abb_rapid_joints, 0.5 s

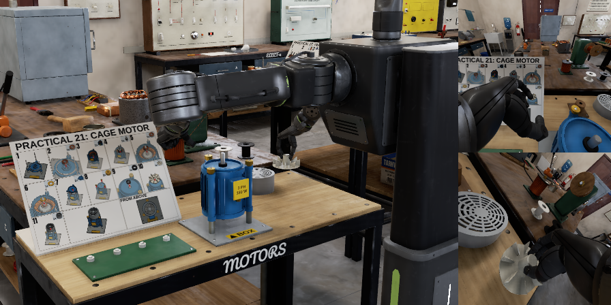R joints 64 39 -82 66 67 -37 12, 653 -228 849, 1 -1 -100, 94 35 0, 16, tips 13 23 104, 20 52 105, 5 51 106, -8 33 49, -18 34 44. L joints 94 90 -111 126 50 -27 91, 474 286 1006, 22 -61 -76, -94 -34 0, 22, tips 14 -15 91, 13 -64 91, 5 -37 62, -9 -33 55, -18 -33 50. Torso joints 760. Base. Camera -845 1056 1412, 79 -55 -27, -57 -82 -1
T_ROB_R: MoveAbsJ [64.4,38.7,-82.4,66.0,67.0,-37.4,12.1], vmax, fine, tool0;
T_ROB_R: g_MoveTo 16.5;
T_ROB_R: Set_thumb [12.7,22.7,104.5];
T_ROB_R: Set_index [20.1,52.3,105.4];
T_ROB_R: Set_middle [5.2,51.2,105.6];
T_ROB_R: Set_ring [-7.8,33.3,48.8];
T_ROB_R: Set_little [-17.7,33.7,43.8];
T_ROB_L: MoveAbsJ [93.7,89.9,-111.5,126.1,49.6,-27.5,91.4], vmax, fine, tool0;
T_ROB_L: g_MoveTo 22.5;
T_ROB_L: Set_thumb [13.8,-15.0,91.0];
T_ROB_L: Set_index [13.5,-63.7,91.1];
T_ROB_L: Set_middle [5.2,-36.5,62.0];
T_ROB_L: Set_ring [-8.8,-33.2,55.2];
T_ROB_L: Set_little [-18.2,-33.1,50.1];
Set_torso [760.3];
Set_base [0.0,0.0,0.0];

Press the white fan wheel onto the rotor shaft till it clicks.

T_ROB_R: MoveAbsJ [75.1,47.6,-80.2,89.1,72.6,-51.9,12.4], vmax, fine, tool0;
T_ROB_R: g_MoveTo 0.9;
T_ROB_R: Set_thumb [14.7,44.7,96.5];
T_ROB_R: Set_index [18.1,42.3,101.4];
T_ROB_R: Set_middle [4.4,40.2,100.6];
T_ROB_R: Set_ring [-8.8,34.6,47.5];
T_ROB_R: Set_little [-17.5,33.9,43.5];
T_ROB_L: MoveAbsJ [93.5,89.8,-111.6,126.0,49.2,-27.3,91.8], vmax, fine, tool0;
T_ROB_L: g_MoveTo 22.2;
T_ROB_L: Set_thumb [13.8,-15.1,91.0];
T_ROB_L: Set_index [13.4,-63.7,91.1];
T_ROB_L: Set_middle [5.2,-36.8,61.1];
T_ROB_L: Set_ring [-8.8,-33.3,55.2];
T_ROB_L: Set_little [-17.4,-33.0,49.5];
Set_torso [761.6];
Set_base [-0.1,0.2,0.0];
